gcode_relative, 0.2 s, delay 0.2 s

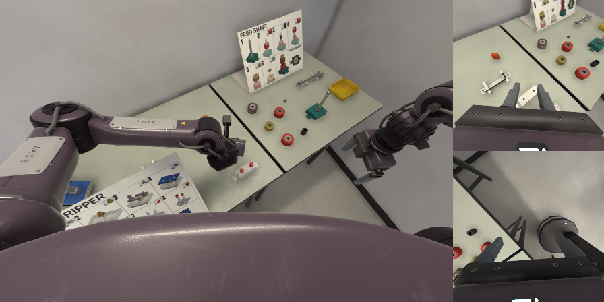R 357 -423 193, 0 0 -100, -100 0 0, 110. L 478 -24 164, 70 -14 -70, -20 -98 0, 37. Base. Camera 120 -4 723, 48 0 -88, -1 -100 0

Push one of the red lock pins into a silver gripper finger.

T1 G91 G1 X0.4 Y0.4 Z0.1
T2 G91 G1 X0.4 Y0.4 Z-0.1
M100 (base) -40.0 -0.8 -1.4
